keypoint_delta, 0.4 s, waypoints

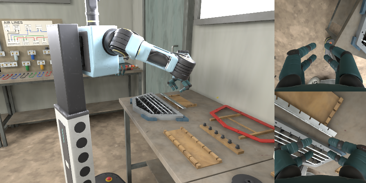R 248 355 1147, -5 100 4, 75 6 -66, 34, tips 19 -25 110, 19 25 111, -19 25 111, -19 -25 110. L -144 303 1490, 0 100 0, 62 0 -79, 20, tips 18 18 131, 19 -18 131, -19 -18 131, -19 18 131. Base. Camera 467, -1 29 96, 100 2 0

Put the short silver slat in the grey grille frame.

R509505529474499457510501527t500498501i500501499m500501500r500499499 L500500500497500503503500496t500500500i500500500m500500500r500500500 B500500500
